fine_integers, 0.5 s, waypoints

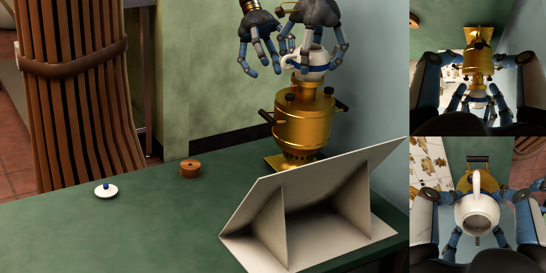R 653 84 352, 0 0 -100, -16 99 0, 95, tips 0 -58 178, 56 0 178, 0 57 178, -59 0 178. L 496 193 269, 60 -42 -68, 1 85 -53, 95, tips 0 57 179, 57 0 178, 0 -57 179, -57 0 179. Base. Camera 1138 -1309 908, -44 76 -48, 86 51 3
65298,8429,35168,2590,-31270,8,9549,0,-5772,17848,5602,-15,17841,-19,5737,17840,-5917,32,17845,49615,19253,26850,-2186,24155,-6888,9482,0,5731,17866,5713,8,17834,-6,-5711,17862,-5707,3,17860,0,0,0

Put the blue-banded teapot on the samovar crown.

65239,8480,34771,2591,-31288,3,8123,0,-3788,17343,2926,-14,17048,-190,2939,17036,-3060,-55,17067,49600,19267,26853,-2185,24154,-6888,9477,0,5740,17863,5724,8,17827,-6,-5767,17851,-5718,3,17852,4,49,1
